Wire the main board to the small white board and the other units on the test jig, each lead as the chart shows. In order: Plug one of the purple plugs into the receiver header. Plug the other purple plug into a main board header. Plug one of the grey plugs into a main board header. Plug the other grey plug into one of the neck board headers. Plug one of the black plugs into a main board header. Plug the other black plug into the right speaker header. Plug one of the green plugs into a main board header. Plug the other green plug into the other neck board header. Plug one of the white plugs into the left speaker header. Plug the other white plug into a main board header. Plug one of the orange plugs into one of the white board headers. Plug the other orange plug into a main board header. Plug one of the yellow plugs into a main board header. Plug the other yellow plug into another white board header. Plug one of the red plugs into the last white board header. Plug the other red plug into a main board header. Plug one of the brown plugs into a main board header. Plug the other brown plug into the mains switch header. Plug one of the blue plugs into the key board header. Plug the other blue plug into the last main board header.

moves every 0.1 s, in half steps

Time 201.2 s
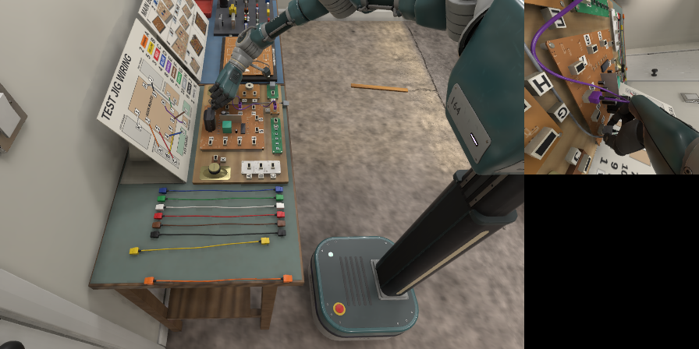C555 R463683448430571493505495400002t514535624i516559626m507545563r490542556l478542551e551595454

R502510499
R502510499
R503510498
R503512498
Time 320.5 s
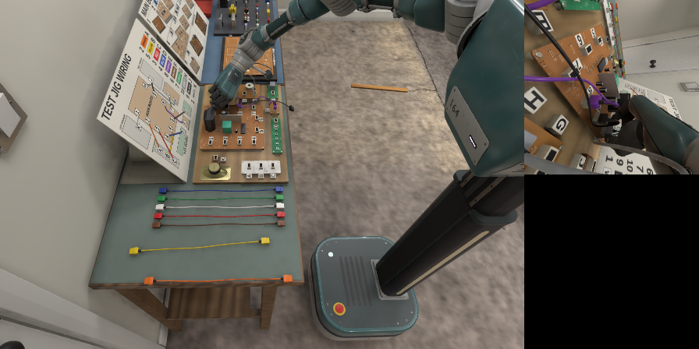C555 R463684449433574496495490401003t511534623i516559625m506545563r490543556l478542551e551594455

R507510496499500498500
hold
hold
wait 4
R507508496
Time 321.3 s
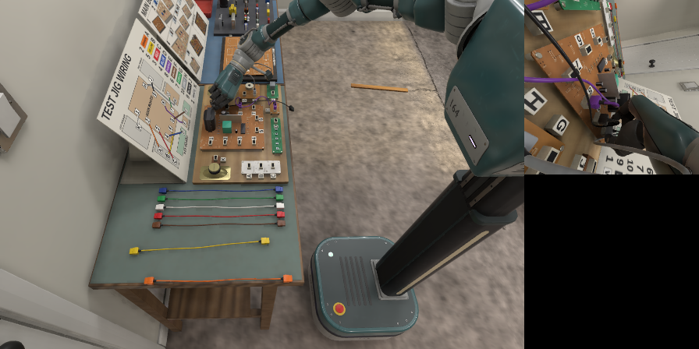C555 R463684449433574496495490401003t511534623i516559625m506545563r490543556l478542551e551594455

R507504496503498498500
R507502496506496499500
R507500496
R507498496503496498500
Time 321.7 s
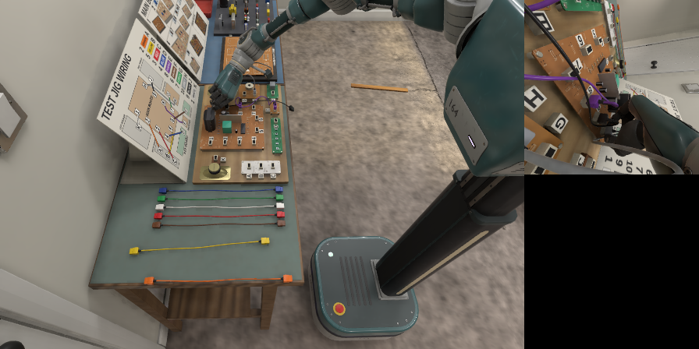C555 R463684449433574497496492400003t512534624i516559625m506545563r490543556l478542551e551593455

R507498496503496498500
R507498496504498500500
hold
hold
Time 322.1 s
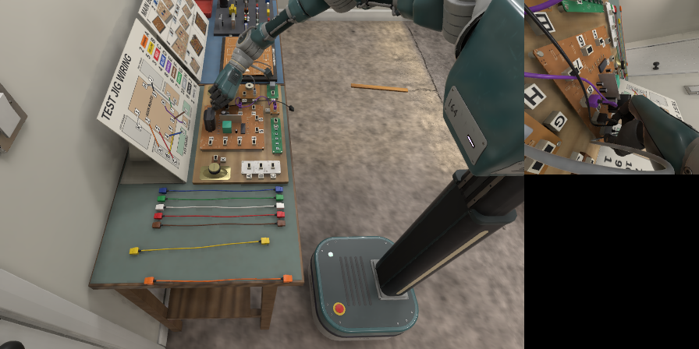C555 R464683448433574497498494400003t513534624i516559625m506545563r490543556l478542551e551592456

hold
Rt504515495i502485494m500500502r500499502l500500501
Rt503503499i500498498m500499507r500499504l501497503
Rt503495500i500506500r500496507l501498505
Rt502494500i499507500m500499508r500498507l500499504
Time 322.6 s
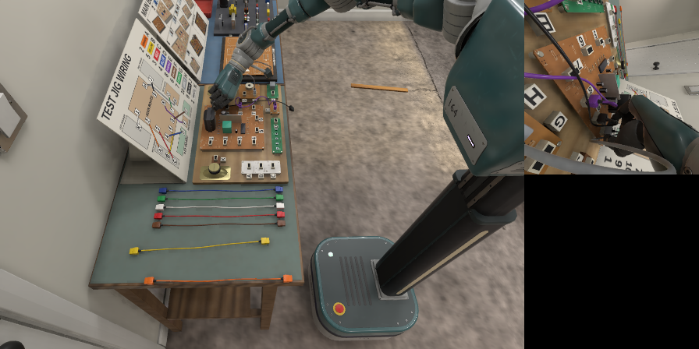C555 R464683448433574497498494400006t513532624i516561625m507544568r490541560l479539554e551592456

Rt502495501i499507501r500499505l500500503
Ri500503501r500501503
Rt500499500m500500502r500500502l500500502
Rt500501500i500499500
Rl500500502
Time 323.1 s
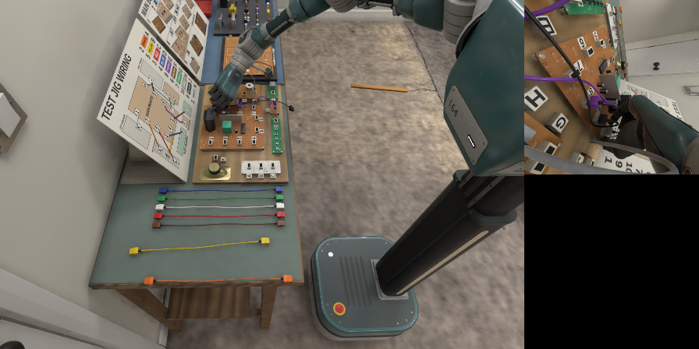C555 R464684448433574497498494400012t515528625i515566626m507544574r490540566l478539559e551592456

hold
hold
R505490497
R508482498
R513472499
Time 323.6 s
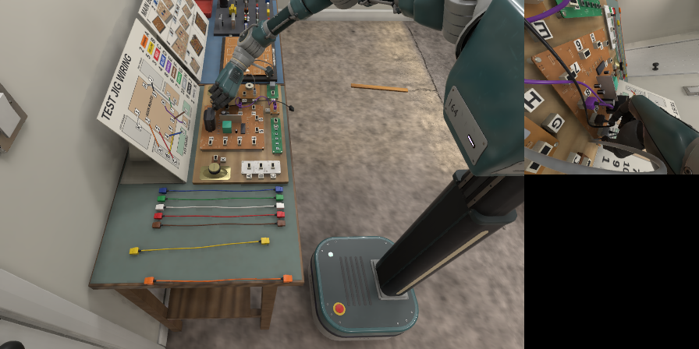C555 R465681448433574497498495400012t515528625i515566626m507544574r490540566l478539559e552590457

R519466501
R523456500503498501500
R528450500504496500500
R532450500504496500500
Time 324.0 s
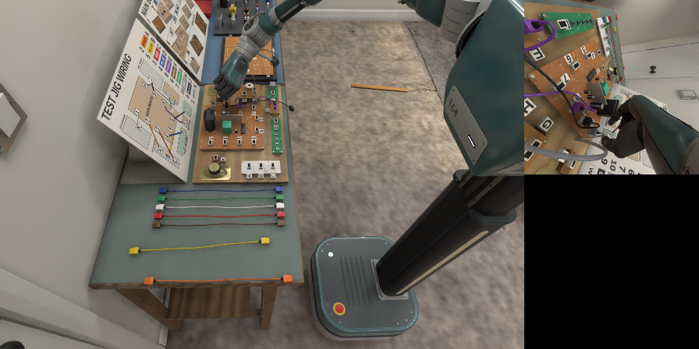C555 R470672449433574498500497400012t515528625i515566626m507544574r490540566l478539559e559583463

R536454502503498498500e534462519
R541460504503498498500
R544462505502498496500
R547466505501498495500e552488518
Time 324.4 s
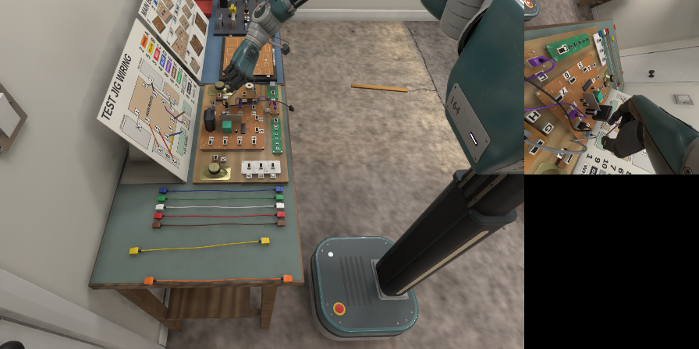C555 R479663450435576499501499400012t515528625i515566626m507544574r490540566l478539559e569575467

R548468507501498495500
R550472506500498493500
R551474505500500493500
R554480506500500493500
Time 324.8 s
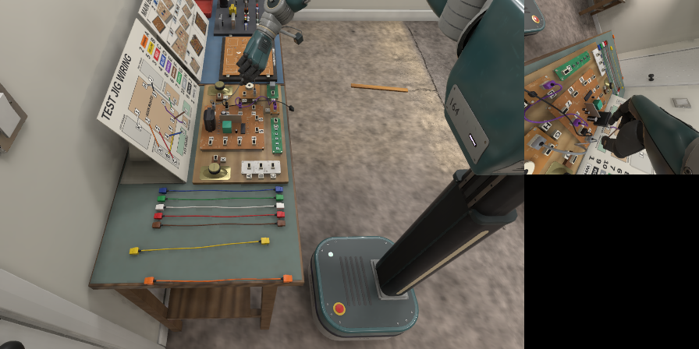C555 R490658452438579499501500400012t515528625i515566626m507544574r490540566l478539559e582573470

R554484506500500493500t500499500
R553490504499500491500
R555496503500500488500
R555506503500500488500
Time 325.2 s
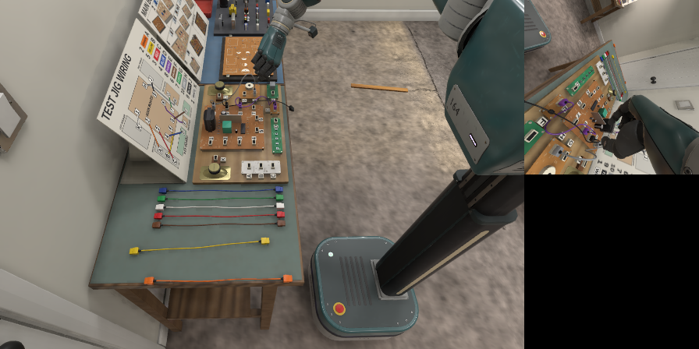C555 R502657453444583499501500400013t515527625i515566626m507544574r490540566l478539559e593572472

R555514503500500488500i500501500
R555518503501498490500
R553518504500500488500
R553518504500500488500
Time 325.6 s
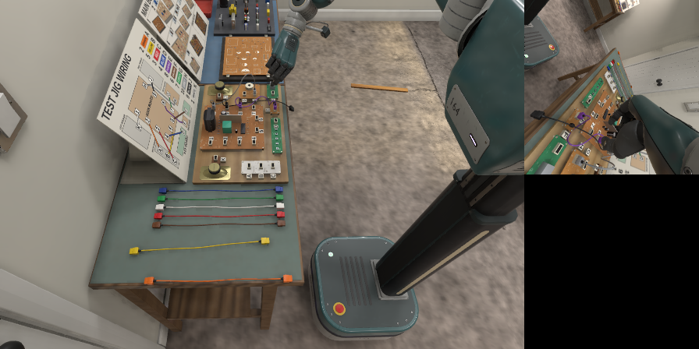C555 R513661455451587499501500400013t515527625i515567626m507544574r490540566l478539559e599572472

R553518504500500488500t500499500
R551520505500500488500
R551522505500500488500e517504497
R546526504500500488500
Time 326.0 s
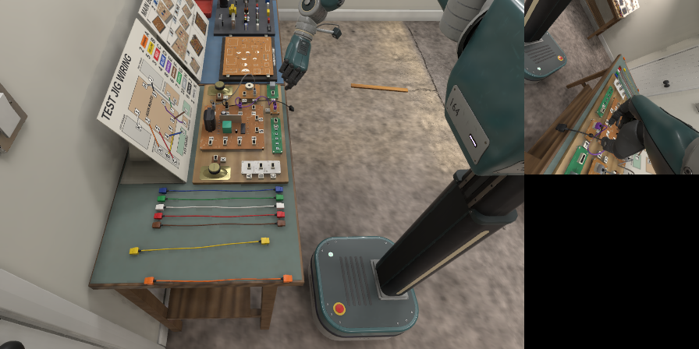C555 R525666456459591499501500400014t515526625i515567626m507544574r490540566l478539559e604571471

R540530502499500491500
R536536502500500493500
R531540501500500493500
R523540500e467498503
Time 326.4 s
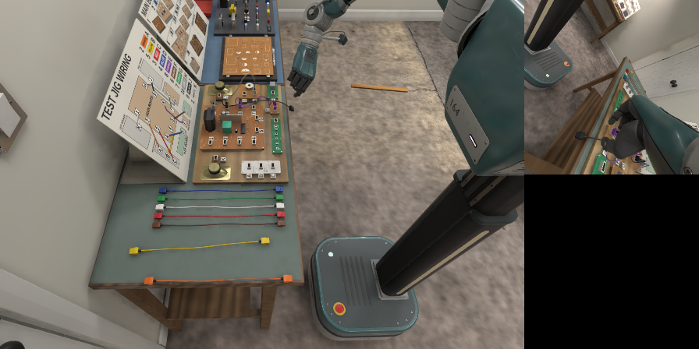C555 R532674457464593499501500400014t515526625i515567626m507544574r490540566l478539559e603572471

R516536500501500497500
R509528499501500497500
R506518499501500497500
R503508498
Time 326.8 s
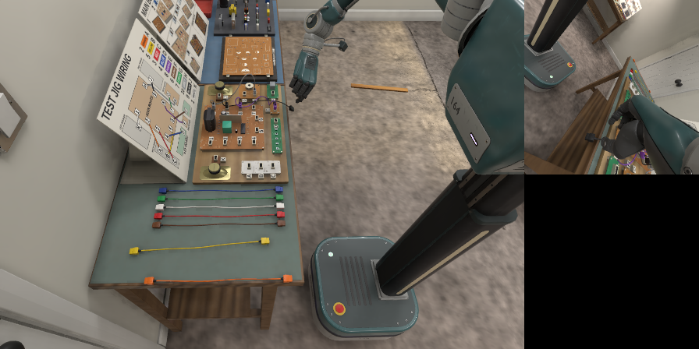C555 R534681457466594499501500400014t515526625i515567626m507544574r490540566l478539559e598572472

hold
hold
hold
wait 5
R502500499502498499500
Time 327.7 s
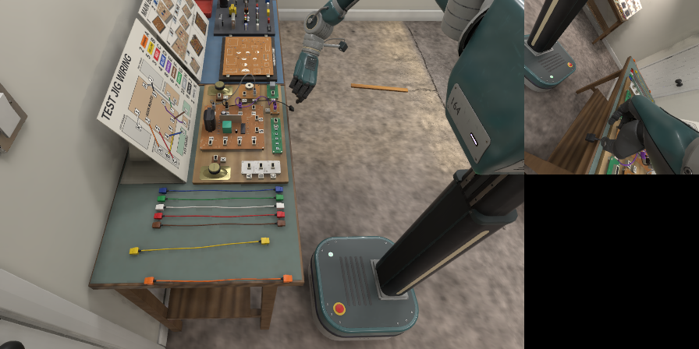C555 R534681457466594500501500400014t515526625i515567626m507544574r490540566l478539559e597572472

R499506498503498501500
R496508498504498500500
R498508497504496500500
R498508497504496500500
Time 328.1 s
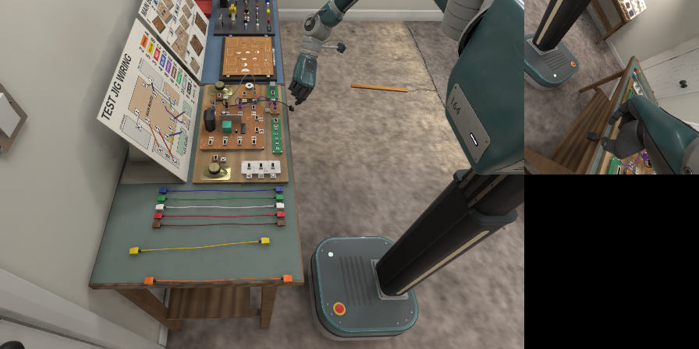C555 R533683457466594501504503400014t515526625i515567626m507544574r490540566l478539559e595572472

R499510498504498500500
R499510498504498500500
R499508498504496500500
R497508499505496501500
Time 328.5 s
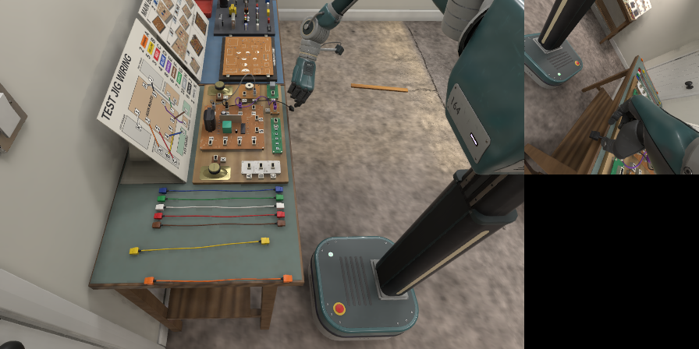C555 R533685457466594504506506400014t515526625i515567626m507544574r490540566l478539559e593573472

R497508499505498501500
R499508498506498499500
R500508500i500501500
R497508499504498500500
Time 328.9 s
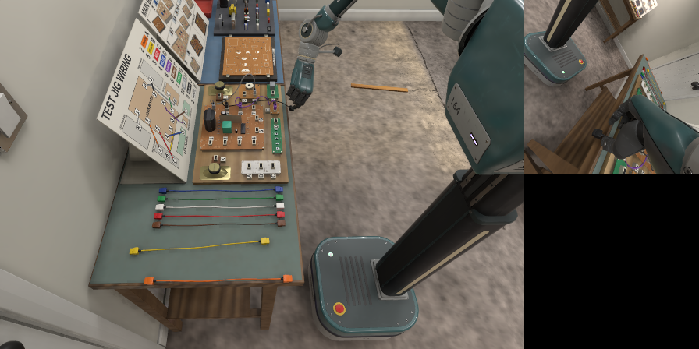C555 R532687458467594506508509401014t515526625i515567626m507544574r490540566l478539559e591573471

R497508499504496500500
R499508498504496500500
R499508498
R499508498e493510500
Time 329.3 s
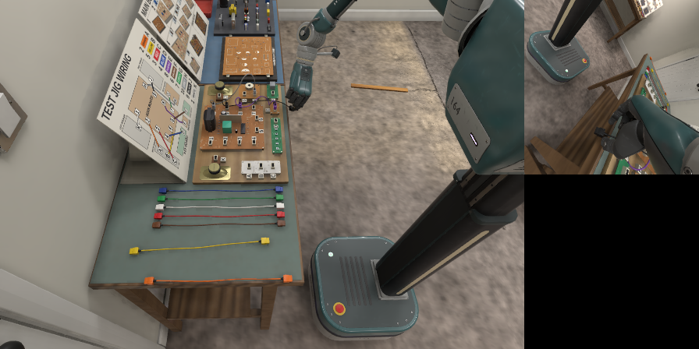C555 R531690458467594508510512401015t515526625i515568626m507544574r490540566l478539559e588574471

R499508498503500501500
R499508498503498501500
R498508497
R497508499
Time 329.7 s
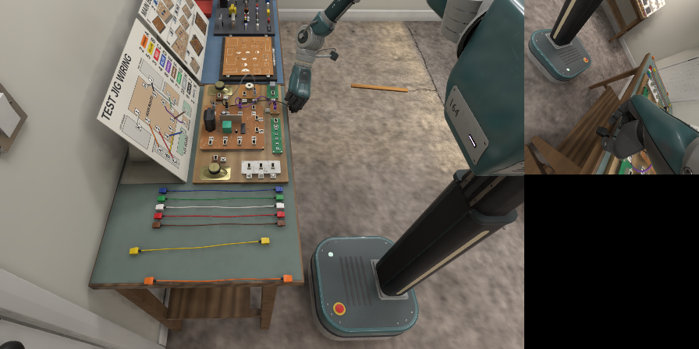C555 R530692458466594509511513401015t515526625i515568626m507544574r490540566l478539559e586575471

R497508499
R499510498
R499510498
R497508499
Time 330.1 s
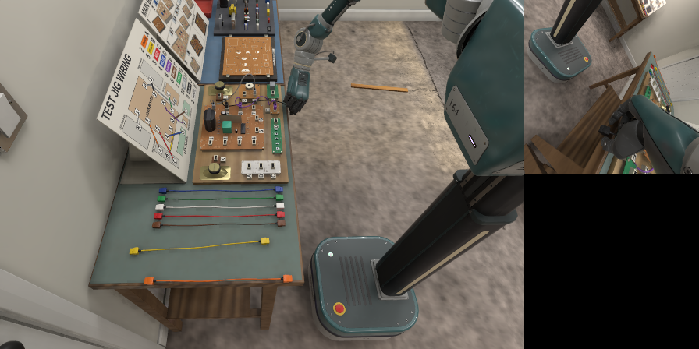C555 R529695458466594509510513401015t515526625i515568626m507544574r490540566l478539559e583577471

R496508498
hold
hold
hold
Rt499499500
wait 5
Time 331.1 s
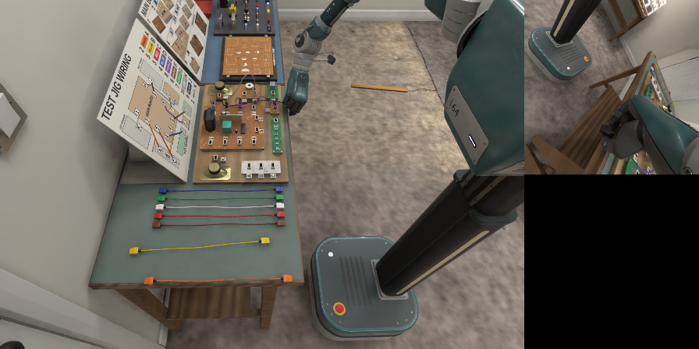C555 R529696458466594509510513401015t516526624i515568626m507544574r490540566l478539559e582577470

R504500500t498498500
R505500501
R505500501t499499500
hold
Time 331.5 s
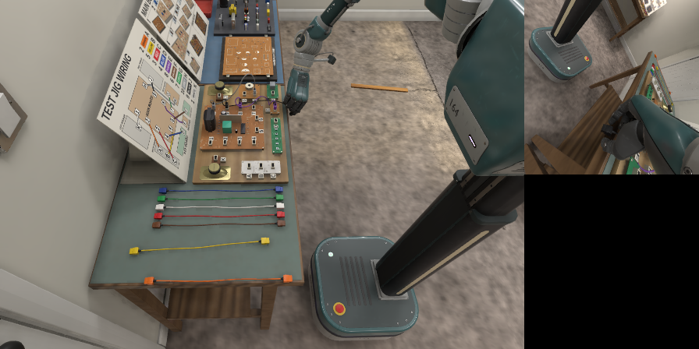C555 R529696459466594509510513401016t514525624i515568626m507544574r490540566l478539559e582577470

Rt501501500
hold
Rt501503500i500496500
Rt500505500i500494500
Rt500505500i500493500
Rt500505500i501493500
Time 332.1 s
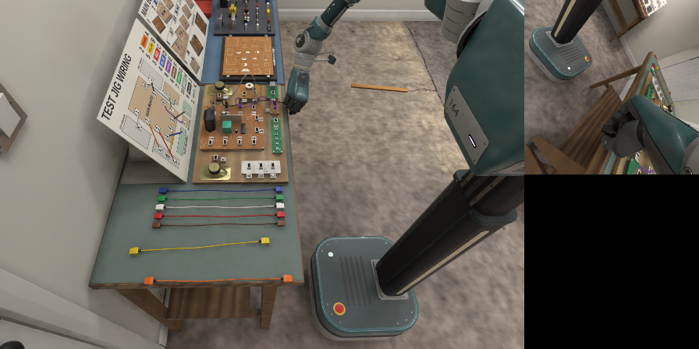C555 R530696459466594509511513401008t515530624i515562626m507544574r490540566l478539559e582577470

Rt500504500i501493500
Rt500502500
Rt500504499i500494498m500500499r500500499
Rt501508497i501492496m500500497r500500497l501500497
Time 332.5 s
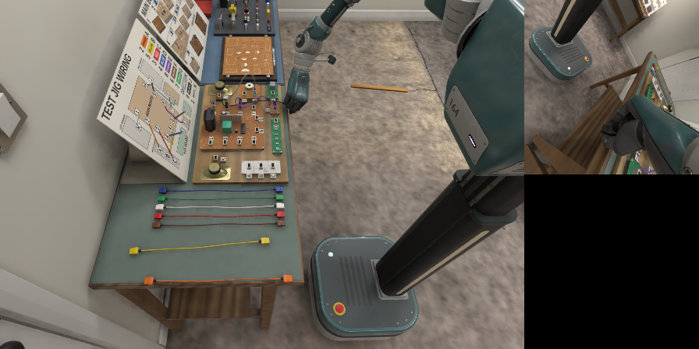C555 R530696459466594509511513401006t515531625i516558626m507544574r490540566l478539559e582577470

Rt501509497i501493497
Rt501511498i501492498m500500497r500500497
Rt501509498m500500497r500500497l500500498
Rt501509498i502491498m500500497r500500497l500500498
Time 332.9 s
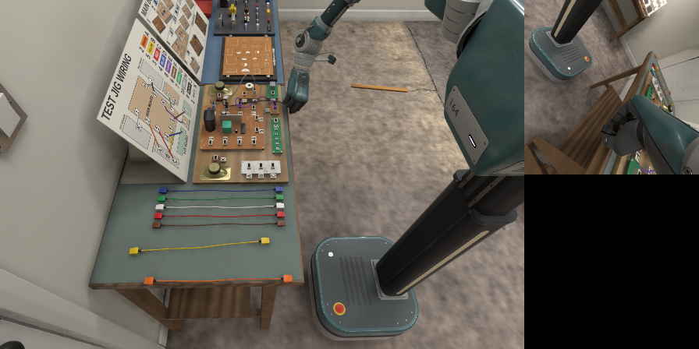C555 R530696459466594509511513401004t515532625i516559626m507544570r490540562l479539556e582577470

hold
Rm500500497r500501497l500501498
R506500499495502507500
R509504499489502513500m500500497l500501498
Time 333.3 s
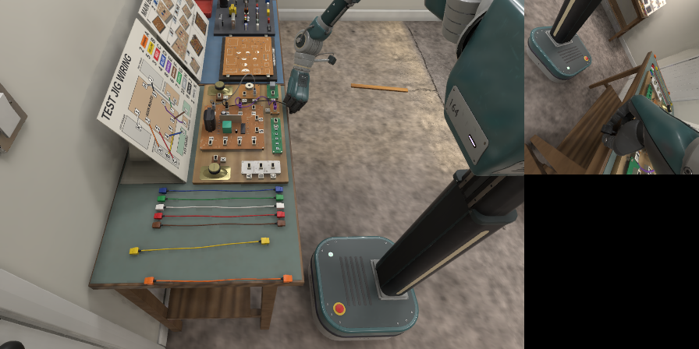C555 R530696459465593508510512401004t515532625i517558626m507544567r490541559l479540554e582578470

R510506501487502517500
R510506501486502520500m500501498r499501499l500501499
R510506501488502519500
R510508501489504518500
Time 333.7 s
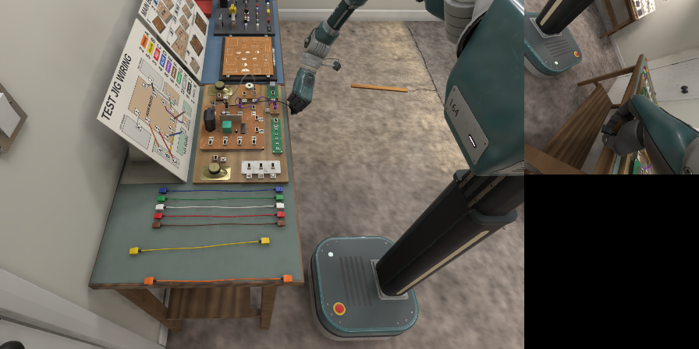C555 R531698459453588499507503400005t515532625i517558626m507545565r490541558l478541552e582580470

R506508499493504520500
R509510499498504520500
R509510499499504519500
R509510499500506516500
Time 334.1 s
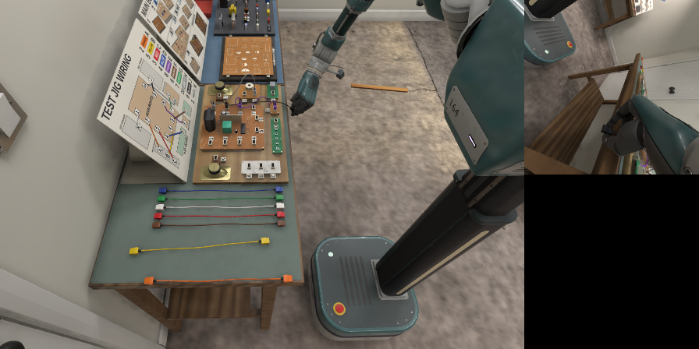C555 R532700459441580498504500400005t515532625i517558626m507545564r490541558l478541552e582583470

R506508499501504513500
R503504498501502509500
hold
R502498499500500500500
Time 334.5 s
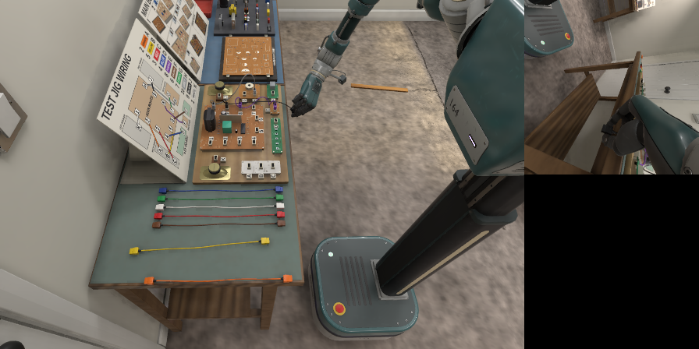C555 R533701460435576499502500400005t515532625i517558626m507545564r490541558l478541552e582585469

Rt502509498r500501500
hold
hold
Rt501505499i500495499
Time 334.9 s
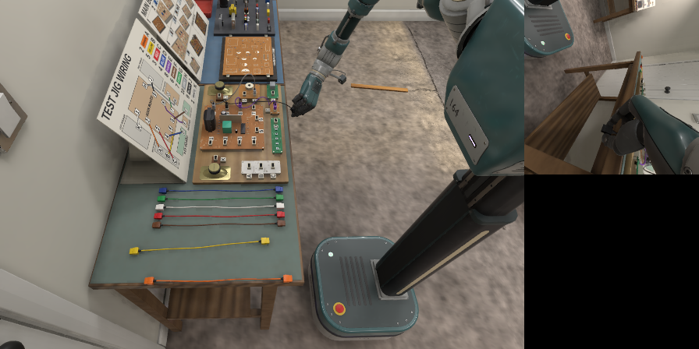C555 R533701460436576499502500400005t516532625i517558626m507545564r490542558l478541552e582585469

Rt500501500i500499500
Rt500499500i500501500
Rt500498500i500501500
Rt500498499i500502499
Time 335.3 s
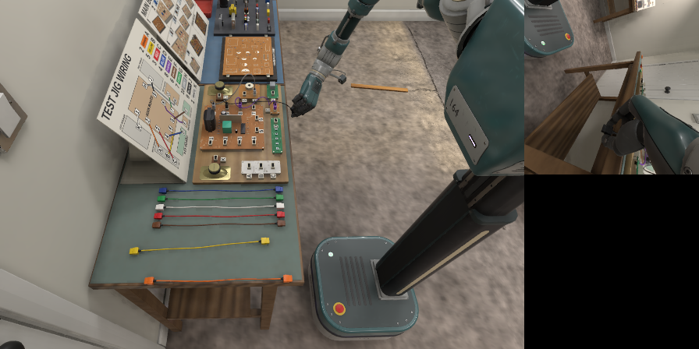C555 R533701460436576499502500400007t515530625i516560627m507545564r490542558l478541552e582585469

Rt500497500i500503500
Rt500493499i499509499m500499503r500499502l500499502
Rt500495500m500499505r500498503l500499504
Rt500499500i499505499m500501504r500499503
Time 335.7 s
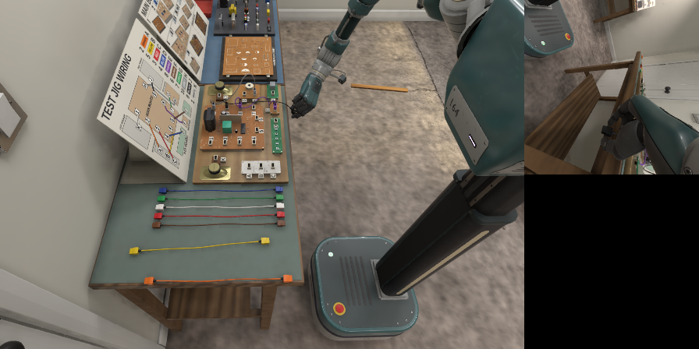C555 R533701460436576499502500400016t515524624i516567626m507544567r490541560l478540554e582585469

Ri499501500m500500505l500500503
Rm500499504r500500502
Rm499499504r500500502l500500502
Rr500500502
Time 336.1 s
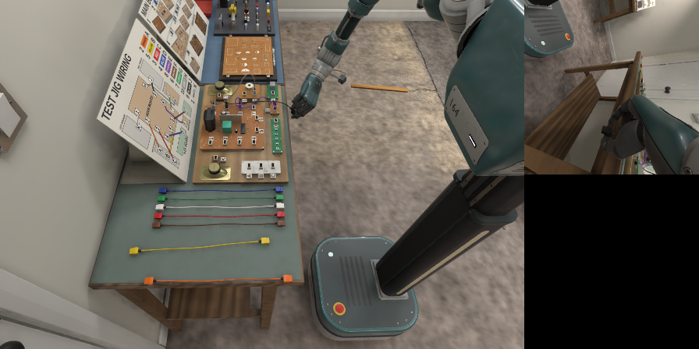C555 R533701460436576499502500400015t515526625i515568626m507543572r490541562l478540557e582585469

Rm500500502r500500502
Rm500500501r500500502
Rr500500502l501499501
hold
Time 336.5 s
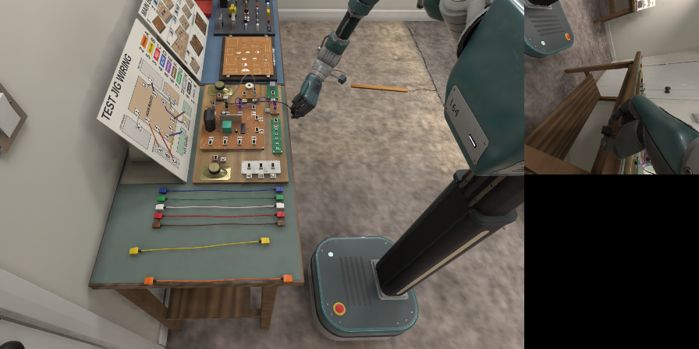C555 R533701460436576499502500400015t515526625i515568626m506543574r490541565l478540558e582585469

hold
Rr500500501
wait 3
R501498497502504496500
R500496496506508490500i500499500
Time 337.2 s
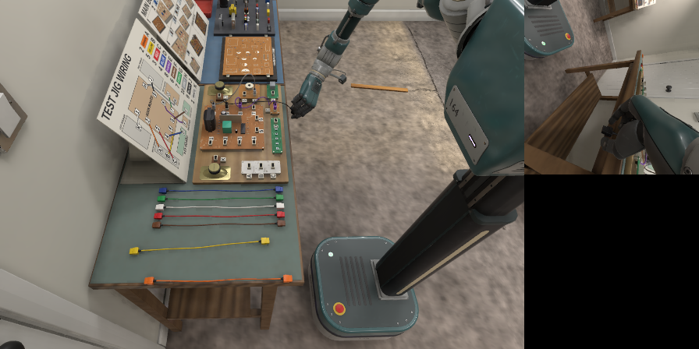C555 R533701460436577500500501400015t515526625i515568626m506543574r490541566l479539559e582585469

R498494497507508484500
R499494498507510484500t500501500
R499494498507510484500
R500496496507510484500i500499500
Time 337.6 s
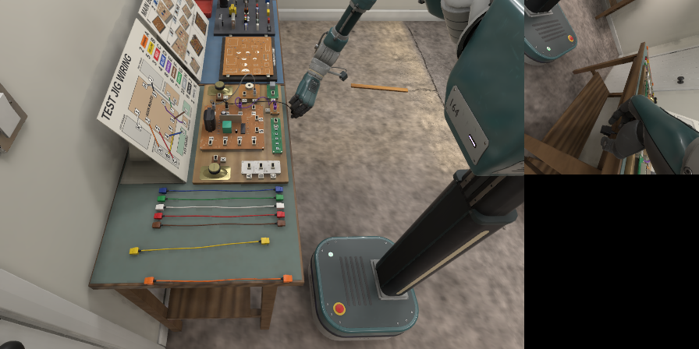C555 R532700460447585510493507400014t515527625i515568626m506543574r490541566l479539559e585581470

R498496497508510486500
R498496497507510484500
R498496497507510484500
R498496497507510484500t500501500i500499500
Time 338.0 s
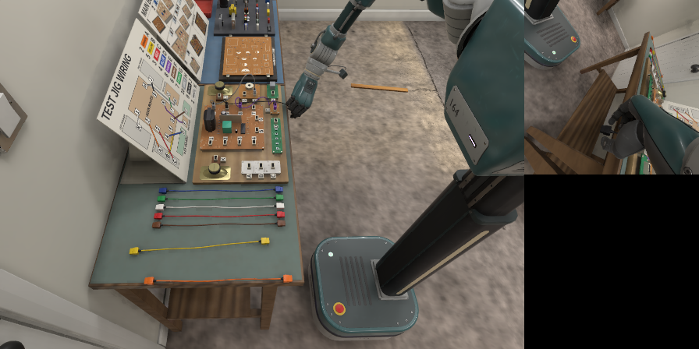C555 R532700460459589518487514402014t515527625i515567626m506543574r490541566l479539559e586578471

R498496497507510484500
R499494498507510484500
R499494498506506490500
hold
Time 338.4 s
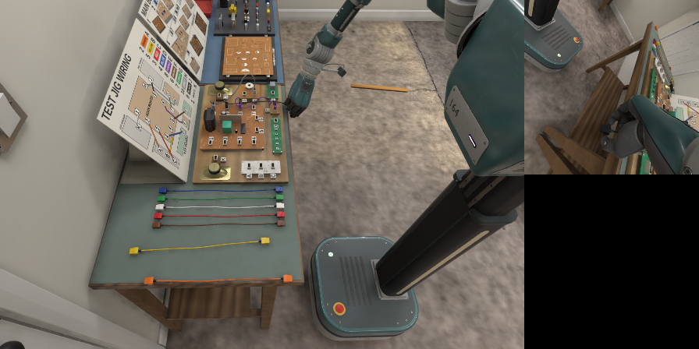C555 R532700460468592524483520403013t515527625i515567626m506543574r490541566l479539559e586577471

R501498497
hold
R501498497
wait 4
R501498497499502498500
R499500498499502494500
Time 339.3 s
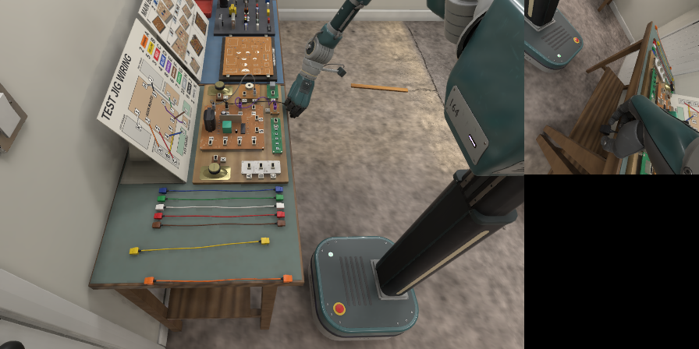C555 R532700460469592524482519403013t515528625i515567626m506543574r490541566l479539559e586577471

R497500499499502491500
hold
hold
hold
hold
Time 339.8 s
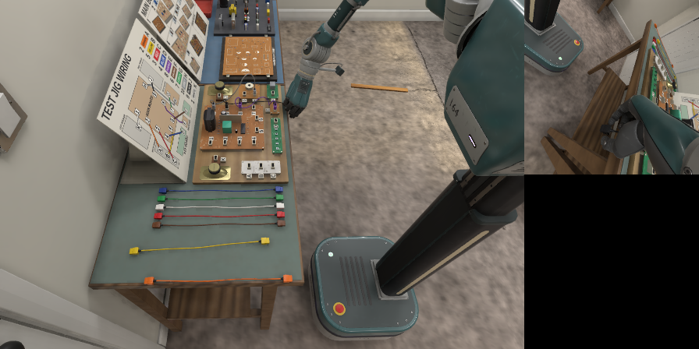C555 R532700460473593524482520404013t515528625i515567626m506543574r490541566l479539559e584578471

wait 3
Rt499504500i500494500
Rt499505500i500493500
Rt500505500i501493500
Rt500505500i501493500
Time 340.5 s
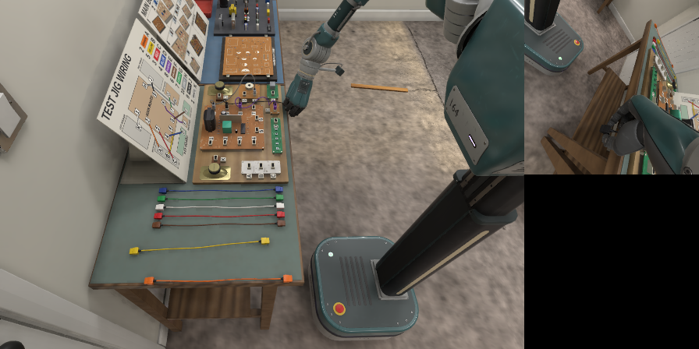C555 R532700460473593524482520404005t515532625i516561626m506543574r490541566l479539559e584578471

Rt500502499i500496499
Rt501506498i501493497m500500499r500500499
Rt502511497i502490496m500500497r500500497l500500497
Rt502512497l501500497
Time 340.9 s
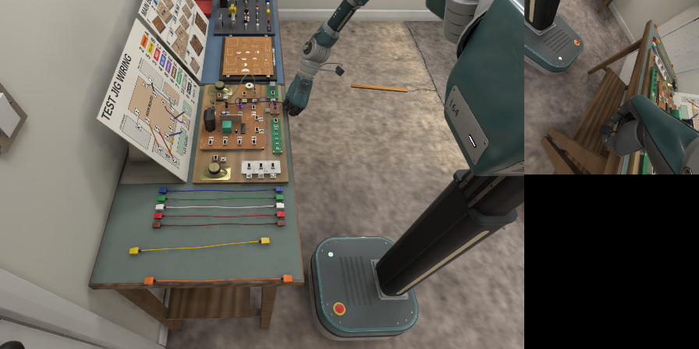C555 R532700460473593524482520404004t515532625i516558625m506544572r490541564l479539558e584578471

Rt501512497i501490497m500500497r500500497
Rt501511497m500500497r500500497l501501498
Rm500500497l500500498
Rm500500497r500500497l500500498
